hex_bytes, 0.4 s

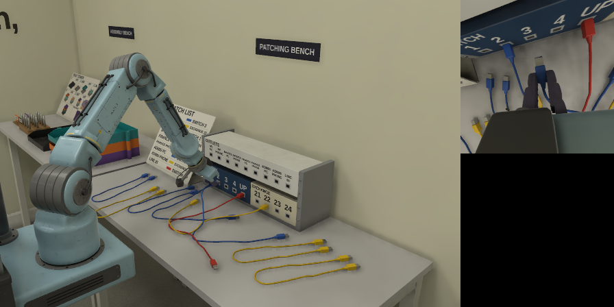R -71 617 1428, 44 83 34, 62 0 -79, 14. Base. Camera 1446, 0 33 94, 100 0 0

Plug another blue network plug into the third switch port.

89B78D9FB85181479DE39800800800
